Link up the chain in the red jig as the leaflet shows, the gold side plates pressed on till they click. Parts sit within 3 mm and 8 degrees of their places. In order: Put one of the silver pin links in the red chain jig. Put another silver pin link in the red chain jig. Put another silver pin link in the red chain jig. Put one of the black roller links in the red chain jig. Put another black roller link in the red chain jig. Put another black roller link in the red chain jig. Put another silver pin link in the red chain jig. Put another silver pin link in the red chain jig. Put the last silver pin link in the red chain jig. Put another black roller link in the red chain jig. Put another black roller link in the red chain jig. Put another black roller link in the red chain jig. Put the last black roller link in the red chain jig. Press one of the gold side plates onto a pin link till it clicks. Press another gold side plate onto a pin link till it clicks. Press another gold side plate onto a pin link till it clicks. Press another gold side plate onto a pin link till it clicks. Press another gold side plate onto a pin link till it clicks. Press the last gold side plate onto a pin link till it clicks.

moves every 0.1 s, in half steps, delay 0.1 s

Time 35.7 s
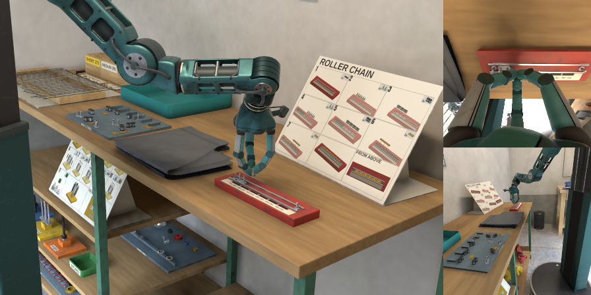C519 R521621562500600500517500401002t500491652i506504652m490506652e458560556

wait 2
R500508500507498493500
R499518499512496484500i498499499m502499499
R496522496516496480500t500501500
R496520496516498480500
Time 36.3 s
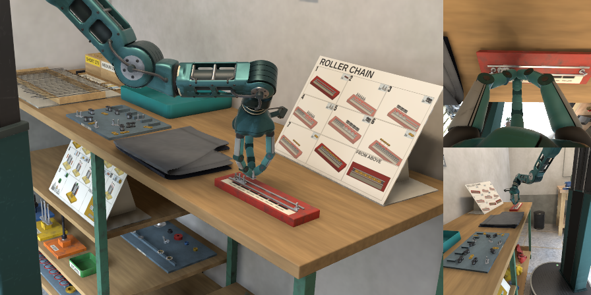C519 R521623562506600504518503402002t500491652i506504652m490506652e456562555

R497518497510500487500i499499500
R497516500
hold
R499504499m501499499
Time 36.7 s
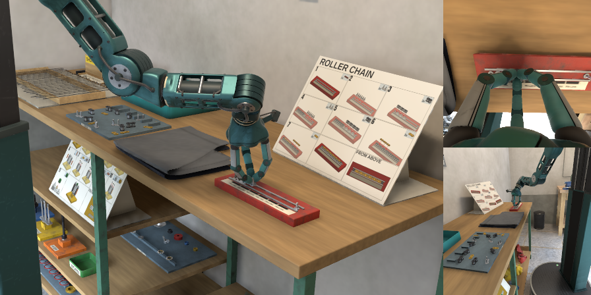C519 R521627562515598512520509402003t500491652i507504652m490506652e451566553

R497502497
hold
R500500500495500509500m501499500
R503500503488500516500
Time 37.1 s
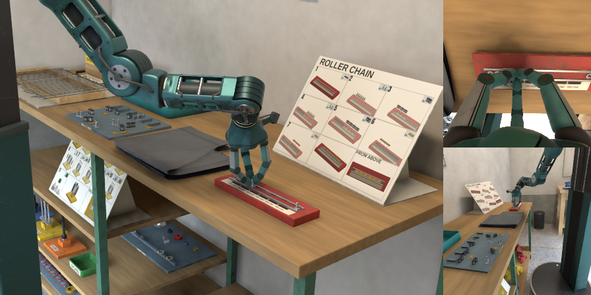C519 R520628562515598512520508402003t500491652i507504653m490506652e451566553

R507502507484500520500
R509504508484500520500
R504502504490500513500
R500500500496500504500
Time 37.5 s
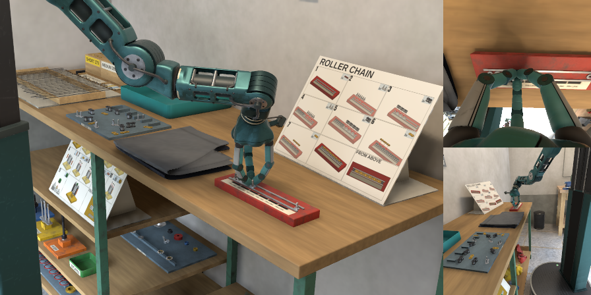C519 R521628562502600502519501402003t500491652i507504653m490506653e459560555

hold
hold
hold
hold
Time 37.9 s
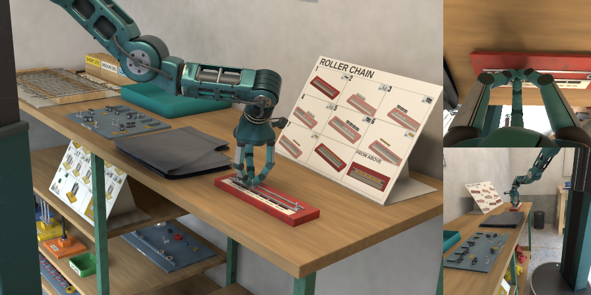C519 R521628562500600500519500402003t500491652i507504653m490506653e460558556

hold
Rt500501500i499500500
Rt500501500m500500501
Rt500499500i501501500m499501500
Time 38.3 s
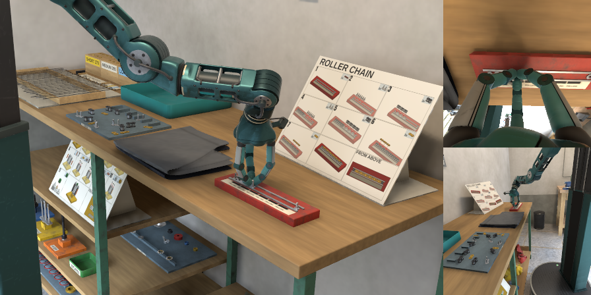C519 R521628562500600500519500402003t500491652i507504653m490506653e460559556

Rt500498500i502501500m498501500
Rt500497500i503501500m498501500
Rt500496500i503502500m497502500
Rt500492500i509505500m493504500
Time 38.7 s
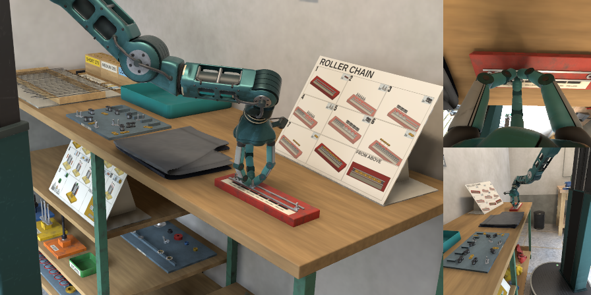C519 R521628562500600500519500402007t500489653i508505653m488507653e460559556

Rt500491500i509505500m493504500
Rm495503500
hold
Ri502501500
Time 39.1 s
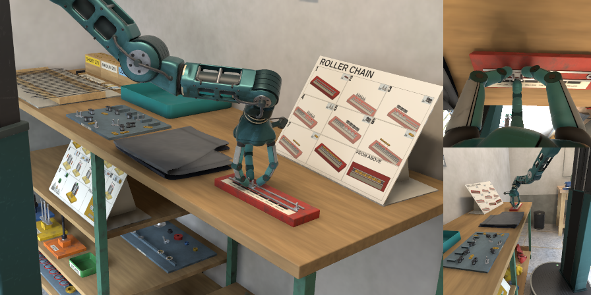C519 R521628562500600500519500402024t500480653i516510653m482510653e460559556

hold
R500494500
R500484500
R499476501
R499468501
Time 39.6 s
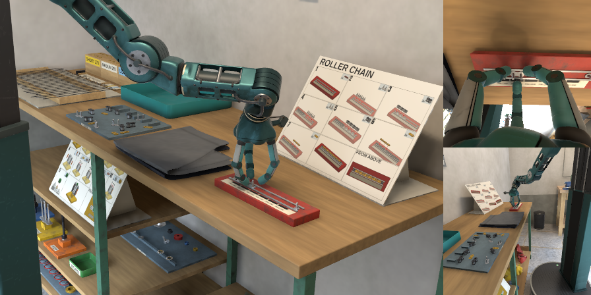C519 R521627562500600500519500402026t500479653i518511653m481511653e460559556

R500472500
R500484500
hold
hold
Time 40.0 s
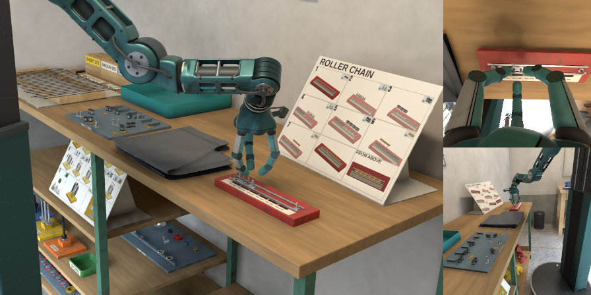C519 R521622562500600500519500402026t500479653i518511653m481511653e459560556

hold
hold
R481496520500498500500t500503500i497498500m503498500
R460492542500496500500t500503499i496498498m505497498
R439492564500494500500t500511495i485492492m515491492
